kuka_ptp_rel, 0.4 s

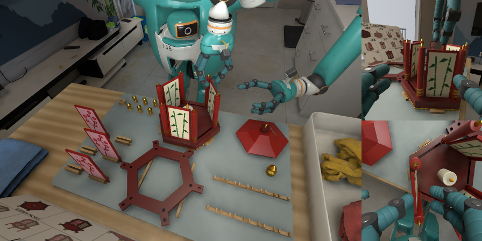R joints 121 8 -80 85 103 -85 160, 318 175 991, 6 -5 -100, 51 -86 7, 21, tips 0 -20 145, 12 18 147, -12 19 147. L joints 86 97 -146 115 -132 -73 -89, 301 296 935, 50 -86 0, -86 -50 0, 89, tips 0 54 145, 12 -53 146, -12 -53 147. Torso joints 467. Base. Camera 796 265 1340, -62 -27 -74, -33 94 -7

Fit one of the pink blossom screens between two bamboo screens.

R: PTP_REL {A1 -1.79, A2 4.29, A3 1.57, A4 0.58, A5 -1.47, A6 -1.64, A7 -18.47}
R: GRIP(21.6)
L: PTP_REL {A1 0.01, A2 0.06, A3 -0.02, A4 0.04, A5 -0.05, A6 -0.01, A7 -0.03}
L: GRIP(89.5)
